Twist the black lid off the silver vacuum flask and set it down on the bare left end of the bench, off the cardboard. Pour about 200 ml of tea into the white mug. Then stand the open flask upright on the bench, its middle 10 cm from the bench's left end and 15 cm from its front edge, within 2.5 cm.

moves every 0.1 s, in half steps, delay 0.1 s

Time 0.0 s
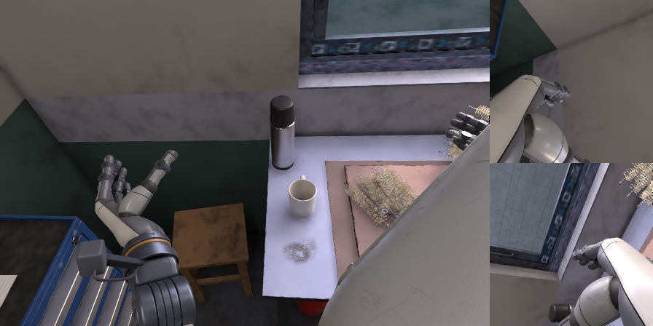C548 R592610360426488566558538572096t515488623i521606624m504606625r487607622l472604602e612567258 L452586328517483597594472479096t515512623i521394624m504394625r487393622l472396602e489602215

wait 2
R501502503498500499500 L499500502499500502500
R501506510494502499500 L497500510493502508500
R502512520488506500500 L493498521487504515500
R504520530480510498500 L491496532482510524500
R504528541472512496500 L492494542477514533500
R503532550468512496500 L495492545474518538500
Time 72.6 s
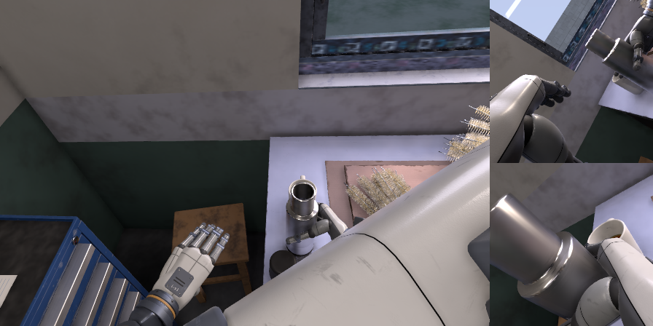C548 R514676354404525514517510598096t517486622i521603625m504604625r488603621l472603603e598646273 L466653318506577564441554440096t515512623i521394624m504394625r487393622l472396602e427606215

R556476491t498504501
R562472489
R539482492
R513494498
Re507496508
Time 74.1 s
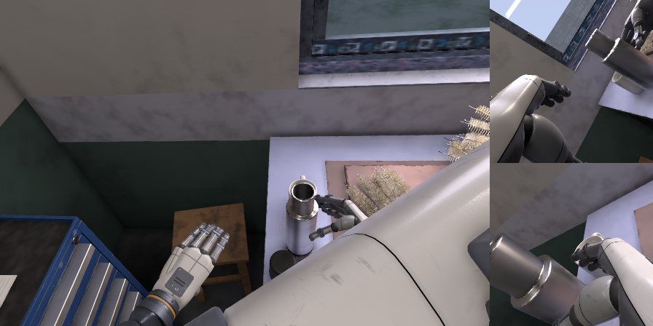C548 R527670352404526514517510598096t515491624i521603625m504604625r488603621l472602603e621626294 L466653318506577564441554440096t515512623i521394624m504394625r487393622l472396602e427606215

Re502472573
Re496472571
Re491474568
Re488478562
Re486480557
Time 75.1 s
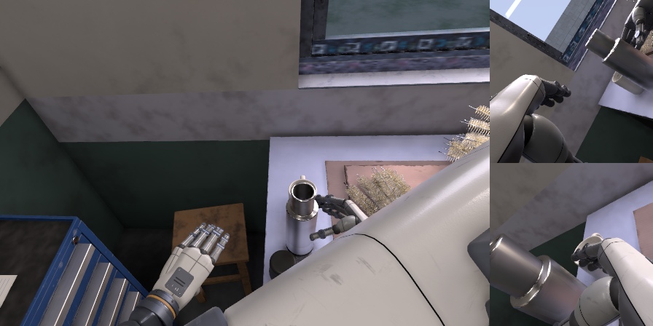C548 R528670352404526514516509598096t515490624i521604624m504604625r488604621l472603603e617613327 L466653318506577564441554440096t515512623i521394624m504394625r487393622l472396602e427606215

R539430492
R531420495e447390569
R521432496
R513450498
R505474499499502502500
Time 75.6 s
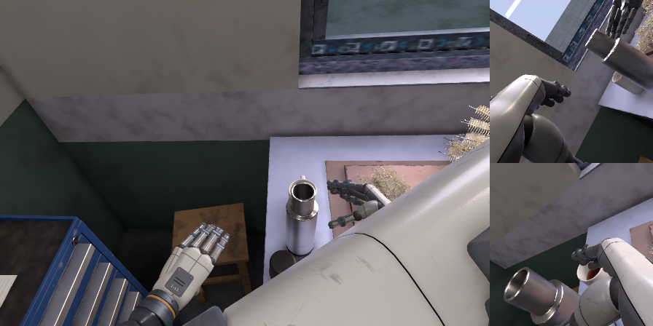C548 R537653351404526513516509598096t515488623i521606624m504606625r488606621l472604602e607587343 L466653318506577564441554440096t515512623i521394624m504394625r487393622l472396602e427606215

hold
R500500500
hold
hold
hold
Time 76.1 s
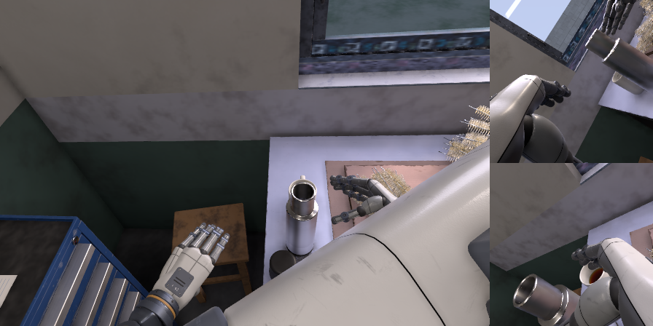C548 R537650351404526514517510598096t515488623i521606624m504606625r488606621l472604602e604584344 L466653318506577564441554440096t515512623i521394624m504394625r487393622l472396602e427606215

hold
hold
hold
hold
hold
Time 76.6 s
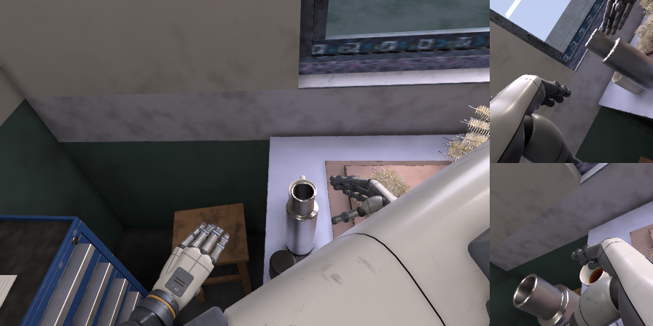C548 R537650351404526514517510598096t515488623i521606624m504606625r488606621l472604602e604584344 L466653318506577564441554440096t515512623i521394624m504394625r487393622l472396602e427606215

hold
hold
hold
hold
hold
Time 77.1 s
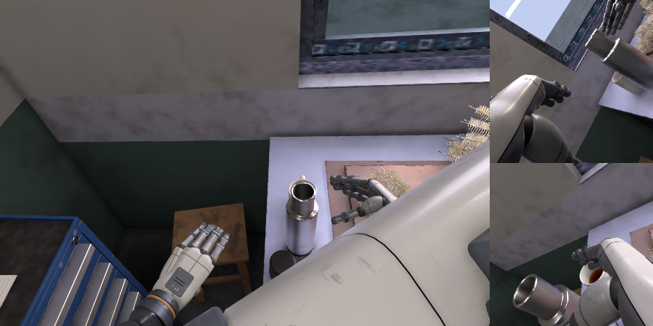C548 R537650351404526514517510598096t515488623i521606624m504606625r488606621l472604602e604584344 L466653318506577564441554440096t515512623i521394624m504394625r487393622l472396602e427606215

hold
hold
hold
hold
hold
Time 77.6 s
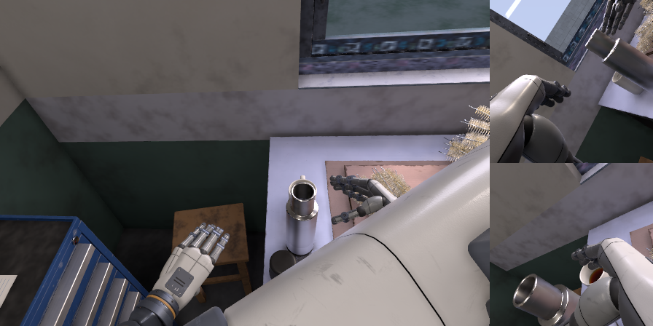C548 R537650351404526514517510598096t515488623i521606624m504606625r488606621l472604602e604584344 L466653318506577564441554440096t515512623i521394624m504394625r487393622l472396602e427606215

hold
hold
hold
hold
hold
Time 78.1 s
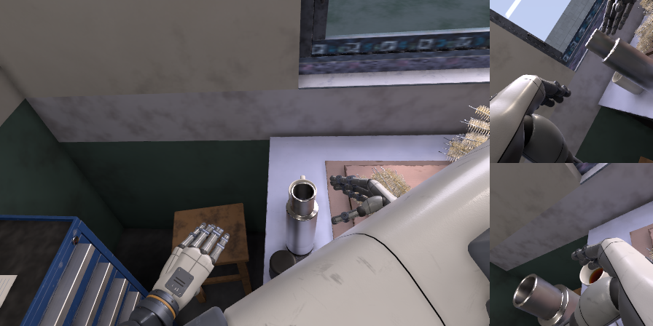C548 R537650351404526514517510598096t515488623i521606624m504606625r488606621l472604602e604584344 L466653318506577564441554440096t515512623i521394624m504394625r487393622l472396602e427606215

hold
hold
hold
hold
hold
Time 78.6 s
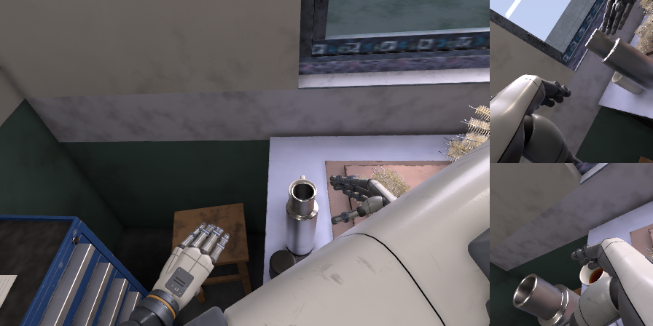C548 R537650351404526514517510598096t515488623i521606624m504606625r488606621l472604602e604584344 L466653318506577564441554440096t515512623i521394624m504394625r487393622l472396602e427606215

hold
hold
hold
hold
hold
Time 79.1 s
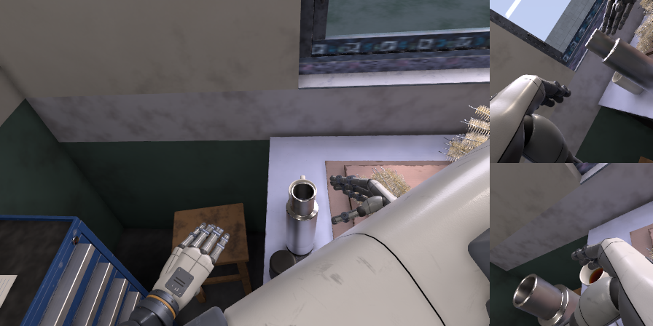C548 R537650351404526514517510598096t515488623i521606624m504606625r488606621l472604602e604584344 L466653318506577564441554440096t515512623i521394624m504394625r487393622l472396602e427606215

hold
hold
hold
hold
hold
